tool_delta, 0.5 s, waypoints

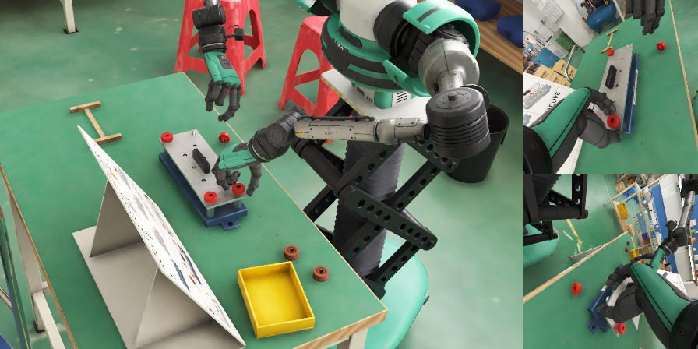R -60 952 1435, -29 92 -28, 69 0 -72, 36, tips 15 22 124, 24 72 125, 6 73 125, -10 40 66, -21 39 59. L -1 976 1185, 0 100 0, 89 0 -45, 37, tips 15 -21 125, 24 -72 126, 6 -73 126, -10 -40 66, -21 -39 59. Base. Camera 1053, 3 62 78, 100 -5 0

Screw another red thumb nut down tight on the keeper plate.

R528502501477477459501t500500500i500500500m500500500r500500500l500500500 L500500500500500500499t500500500i500500500m500500500r500500500l501500500 B500500500
